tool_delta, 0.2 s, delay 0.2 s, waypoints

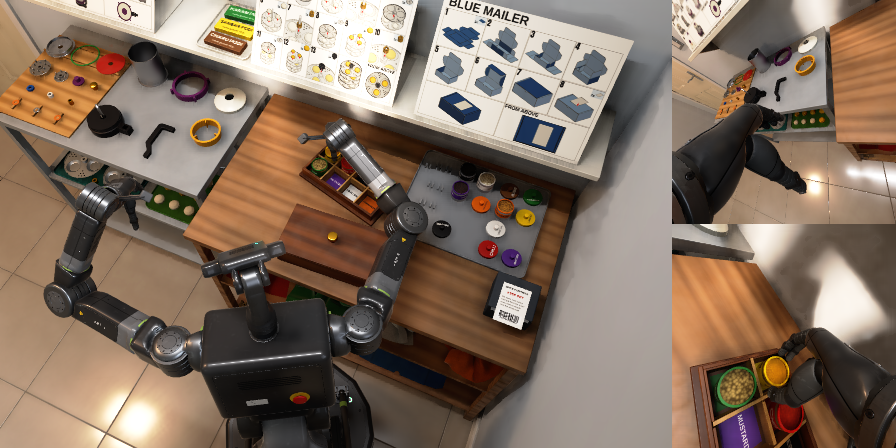R -47 1402 1064, 0 100 0, -8 0 100, 52, tips 16 12 124, 24 78 126, 6 79 125, -10 43 56, -22 41 51. L -565 1243 761, 0 100 0, 11 0 -99, 96, tips 15 12 123, 21 -106 124, 4 -106 125, -13 -107 122, -28 -104 102. Base. Camera 1471, -2 87 49, 100 3 0

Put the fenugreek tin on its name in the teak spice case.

R469481487500500500509t500497500i500506500m500506500r500498506l500499504 L500500500 B500500501
